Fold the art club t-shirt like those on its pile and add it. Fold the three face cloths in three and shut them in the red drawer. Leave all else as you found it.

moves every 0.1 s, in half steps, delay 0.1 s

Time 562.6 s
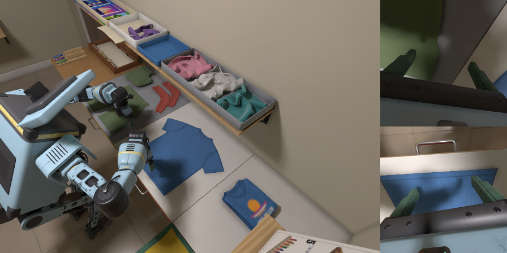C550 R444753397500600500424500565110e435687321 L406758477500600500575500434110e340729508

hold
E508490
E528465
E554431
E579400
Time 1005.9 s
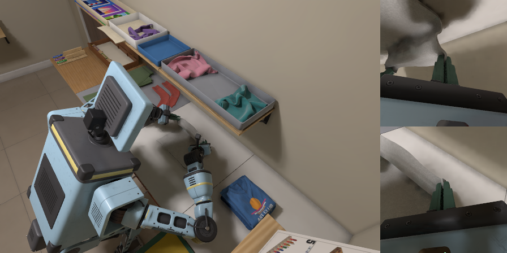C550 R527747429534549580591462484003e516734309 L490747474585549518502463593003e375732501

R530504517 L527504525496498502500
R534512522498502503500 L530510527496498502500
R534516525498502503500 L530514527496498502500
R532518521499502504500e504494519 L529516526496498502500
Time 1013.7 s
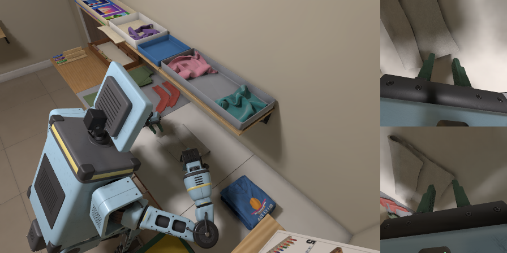C550 R502754399496591541478539411036e517727304 L459754452539591488408539496036e382741496

R491510499491526518500 L499508490485474512500
R491510499490526520500 L499508490485474512500
R493510500491524518500 L498510492484476513500
R493508500491524518500 L499508490484476513500
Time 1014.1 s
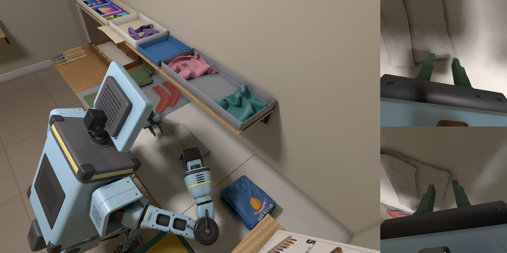C550 R500756399491593535456528415036e517728307 L459756450533593485408528474036e384743495

R492508502492524516500 L501508491485476512500
R492508502493522515500 L500510493486478510500
R493510500493520515500 L500510493487480508500
R494510501493518515500 L500508493487482508500
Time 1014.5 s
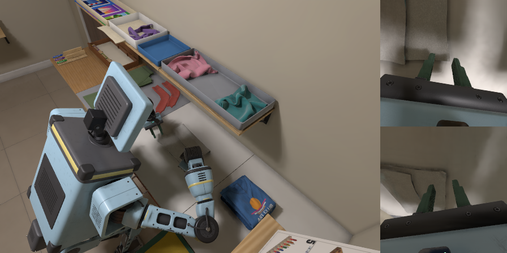C550 R499758399485594532438516423036e518729309 L459758448528594479412516455036e386745493

R496508502494516513500 L502508494490484508500
R496506502495514511500 L503506495491486506500
R496506502496514509500 L501506496491486506500
R497506501496512507500 L501506496491488506500
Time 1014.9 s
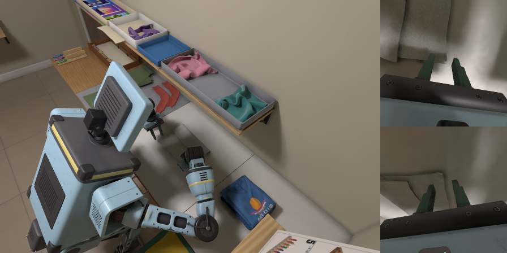C550 R498760399480593530428506431036e517730310 L459760447525593475418507443036e386747492

R497504501496510507500 L501504496494490506500
R497504501497508505500 L499504497495492504500
R498502499498504503500
R500500500
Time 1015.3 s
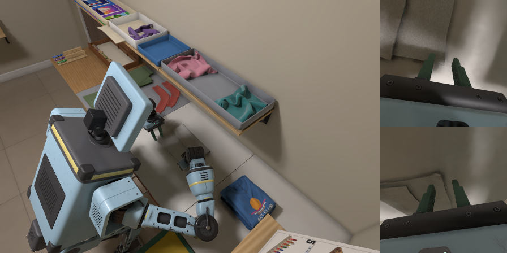C550 R497761399478593528422501437036e517731310 L459761446523593472423500436036e386748491

hold
hold
R501508506498500499497 L504508501502500501497
R501516513 L508516503505500503507
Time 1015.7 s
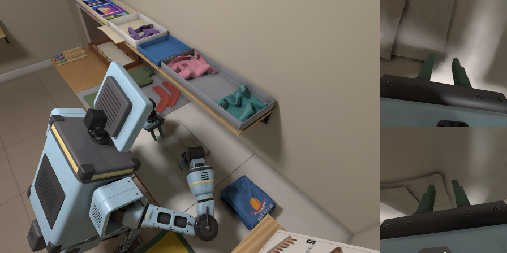C550 R497761400477593528422500437036e517731310 L459761446523593472423500436036e386748491

R502520516498500496500 L508522503504500505500
R502520516496498495500 L506520502504500505500
R502520516495498497500 L506522502505500503500
R503520514497500498500e502500516 L506518502
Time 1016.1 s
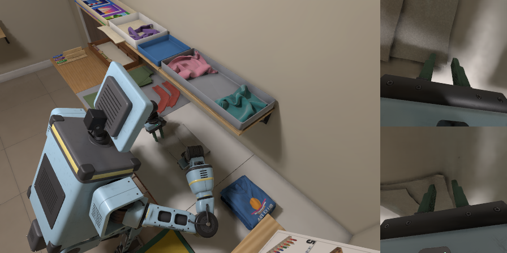C550 R497765402479594526423500437033e518733314 L460765446520594474423500436033e388749490

L503512499502500501500
R501502503 L500504500502500501500
R500500500
hold
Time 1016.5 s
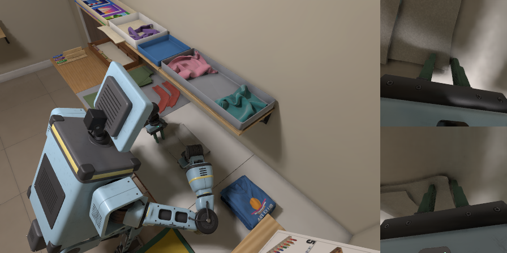C550 R498768404480595524423500437033e518733316 L461768447520595476423500437033e388749490

hold
R500504500 L500502500
R500506500 L501506498
R499506502 L501508498
R499506502 L501506498
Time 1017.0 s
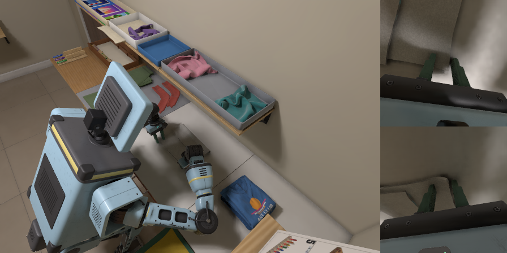C550 R498768404480595525423500437033e518733316 L461768446520595477423500436033e388749490

R499506502 L501506498
hold
R499506502 L501506498
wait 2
R499506502500500500494 L501506498499500502494
L503506499
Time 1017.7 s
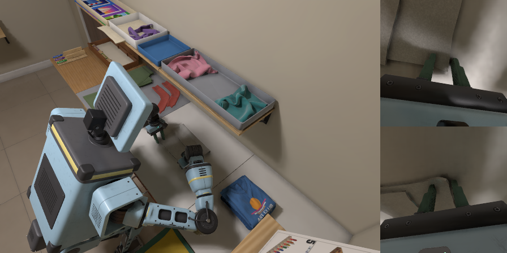C550 R497768405481595525423501437033e518733316 L461768446520595477423501436033e388750490

R502506501499498502489 L503506502499500502490
R503506502 L505506503
R505506503497500501494 L505506503499500502493
R504506505 L505508503
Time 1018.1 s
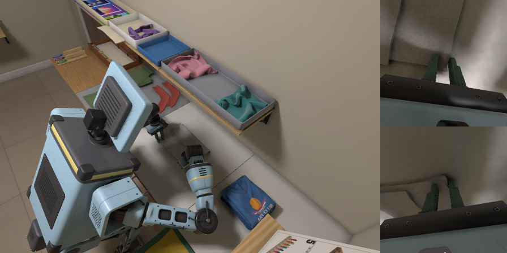C550 R498768405480595525423501436022e518733317 L462768447520595477423500436022e389749490

R502506504499500502494 L503506502500502500495
R504506505 L505506503
R505508503500500500497 L505506503499500502497
R505508503 L505508503
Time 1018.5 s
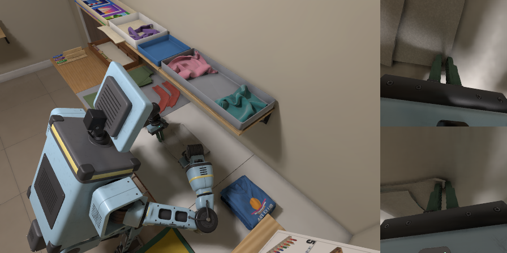C550 R499768406480595525423500436010e518733318 L463768447520595477422501437010e389749490

R503506502499500502495 L505506503
R505506503 L507506504
R505508503
R505508503498500499500 L503508502
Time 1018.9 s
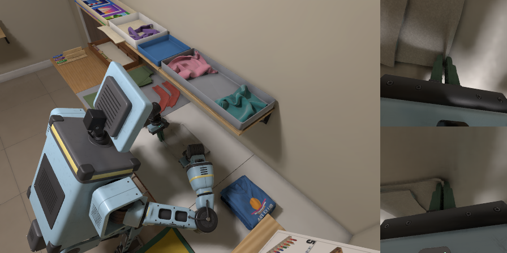C550 R499768406480595525423500436003e518733318 L464768448519595476423500437007e389749489

hold
R502506501
L501506503
hold
R500508500 L502508501
hold
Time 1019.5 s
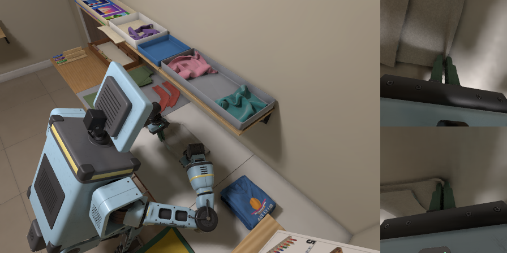C550 R500768407480595524423500436003e518733319 L464768448520595476423500437007e389749489

hold
R503502502500500500500 L503502502501500498500
R507496504504500498500 L507496504502500497500
R509486508507500497500 L510486507502500494500
R511478509508500495500 L512476508503500492500
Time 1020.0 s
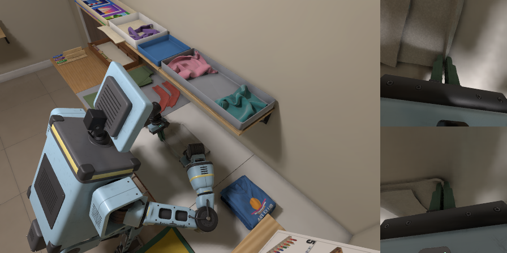C550 R500768407481595526423502436003e518733318 L465768449521595477423502437006e389749490

R512472510509500494500 L514472511505500489495
R517472511509500494500 L516474515505500489500
R520472513504500501500 L518476516499500494500
R521474516500500507500 L520478518493500500500
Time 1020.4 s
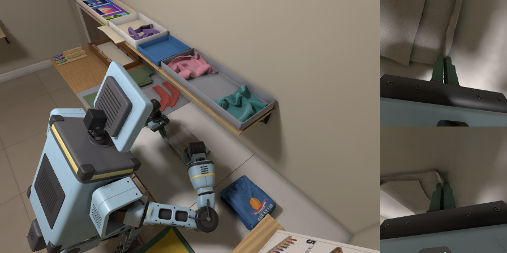C550 R503763409485594531423509437003e518731318 L468763451528594480423509437004e390746491

R521478516498500511500 L521478519490500505500
R522480517497500512500 L523478520488500507500
R523480520497500515500 L525480521488500504500
R523484520496500514500 L525486521488500504500
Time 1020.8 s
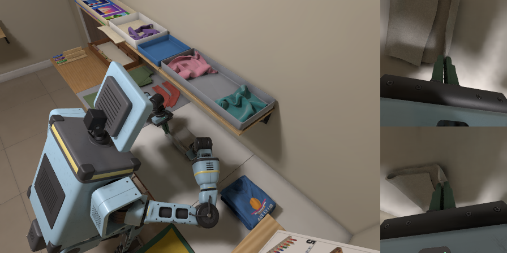C550 R508757413477592530423501437003e519729324 L473757456525593472423501437004e395742490

R520490518494500513500 L523490520488500507500
R517496514492500512500 L520494518489500510500
R516502513492500512500 L517500514491500511500e519482496
R514504511491500511500 L516502513490500512500e518478498
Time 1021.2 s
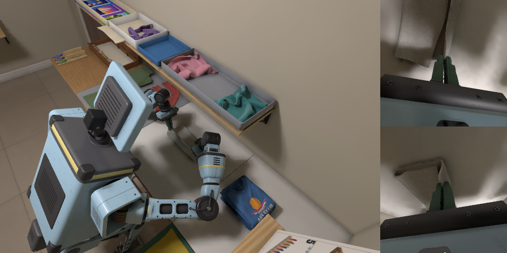C550 R512755417469591527423492437003e519728329 L477755459520591465423493437004e398740489

R515506510491500511500 L514504511490500512500e519478496
R513506509490500512500 L514506511491500511500e518480495
R512510508490500512500 L514510511491498511500e522484493
R511512509491500511500 L515512510490498512500
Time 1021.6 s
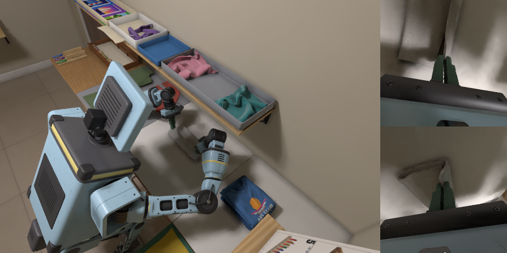C550 R515756419460590520424480438003e518728336 L480756462512590458424482438004e402736488

R511516509491500511500 L513516509490500512500
R510518507491500511500 L513518509492500512500
R507518504491500511500 L509520508492500512500
R505518503492500509500 L507518507492500509500
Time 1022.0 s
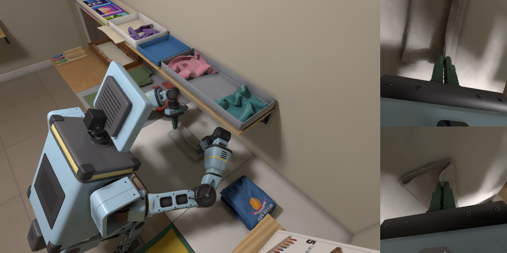C550 R518759421453587514426470439003e517728342 L483759464505587451426470440004e407734485

R503516502494500506500 L507516504493500507500
R501514503497500505500 L503512502497500505500
R502508501498500503500 L500506500498500503500
hold
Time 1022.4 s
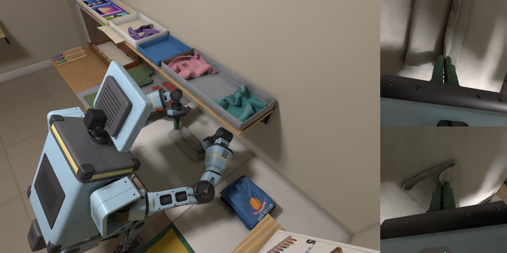C550 R518763421448585510428463441003e516729346 L485763465500585447428463441004e411733483

L500500500
hold
R502500501 L502500501
R507500507497500505500 L509500508498500503500
R516498513493500507500 L515498514495500508500
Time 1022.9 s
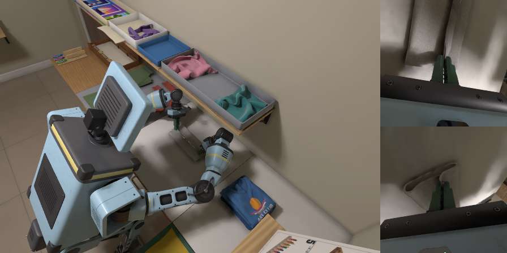C550 R519763421448585510428463441003e516729347 L485763465499585447428463441004e411733482

R521498516492500509500 L518498516491500511500
R519498515492500509500 L519498515492500509500
R516500513492500509500 L521498516495500508500
R514498511493500507500 L517498514495500508500
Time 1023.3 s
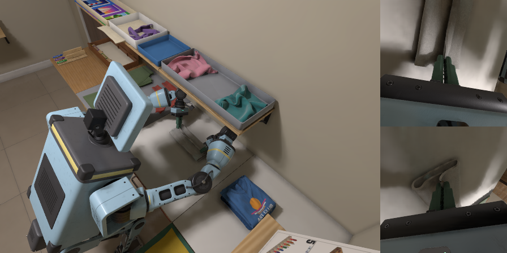C550 R522763424442581505431455443003e513725357 L488763468494581442431455444004e419727477

R509498508495500504500 L509498508496500507500
hold
R502500501
hold
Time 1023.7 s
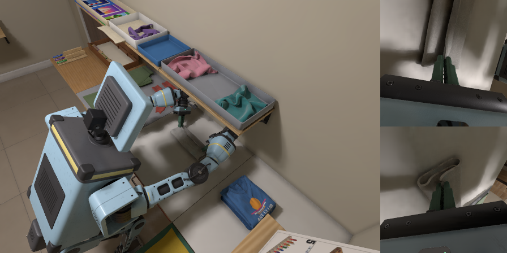C550 R524762426439579502433450445003e510722364 L491762470491579440433450445004e427718468

hold
hold
L500498500501500498500
R502498501502500497515 L502498501502500497514
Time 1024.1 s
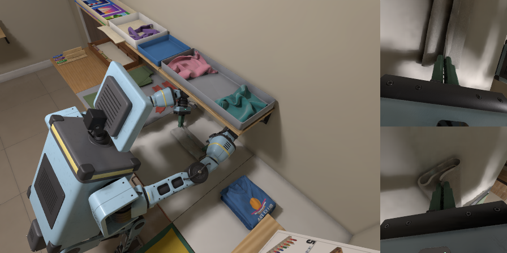C550 R524762426439579503433450445003e510722365 L491762470491579440433450445004e427718468

R502498501503500495506 L502500504503500495505
R504498501506500494508 L503498502506500494508
R505498503507500493500 L505498503507500493500
R507498507508500491515 L508496505507500490507
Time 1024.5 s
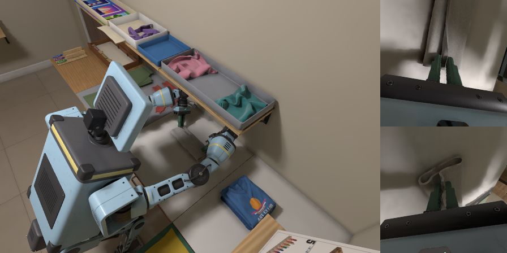C550 R525762426442581505431454444008e511722362 L491762471493582443431455444016e424721472

R512498510511500486500 L511496509510500485500
R516496513515500484508 L516496513512500482508
R519494515518500483500e513496473 L516494515515500481500
R522492514519500481503 L516492515516500479503
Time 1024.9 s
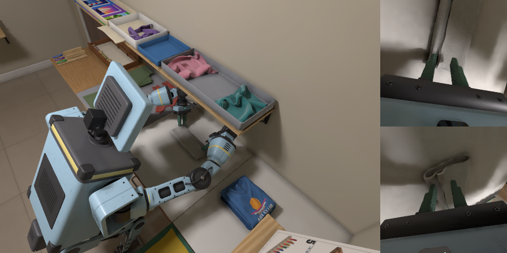C550 R527761429450586512428466440031e513723358 L494761473502586449427466441031e420724476

R518490509520500480500 L512492515515498477500
R511488505521502478500 L506488513515498474500
R508482495523502479500 L497480508516500472500e449518541
R507474490524500478500 L492474505517500473500
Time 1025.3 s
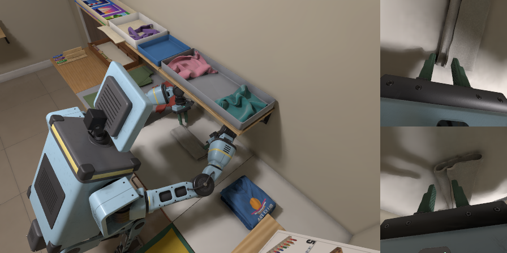C550 R531759431463590525424486437034e516723350 L496759476518590459423487437034e413727482

R503472488524500478500 L488472504517500470500
R500474488524498478500 L484474502517502470500
R497478486520492477500 L481478500518508476500
R491482485515486477500 L480480494521514483500
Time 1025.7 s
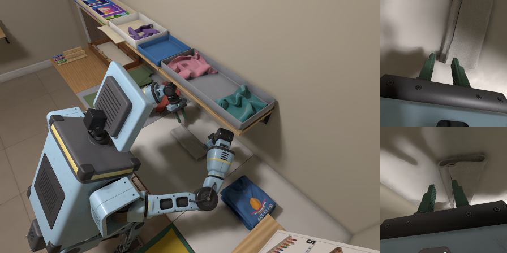C550 R532754428479589541424511436034e519725336 L494753477537588471423512438034e401731490

R486482481510482473500 L478482490523518486500
R483482479507480474500 L475484486527520489500
R478482476506478473500 L469486485526522489500
R475484472506478473500e502490461 L466486483526522489500
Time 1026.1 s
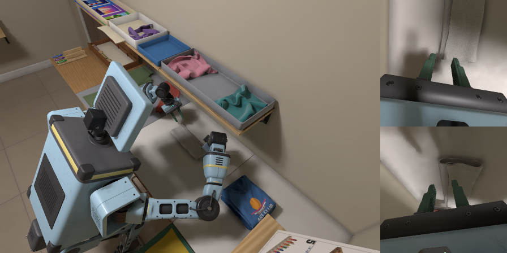C550 R529750424490588547436531429034e520725327 L489749475544588482418531451034e395732494

R472486470506478473500e501488455 L464486479525522490500
R469486468506478473500 L461484475525522490500
R465486465506478473500 L459484471526522489500
R461486465506478473500 L456488469526522489500
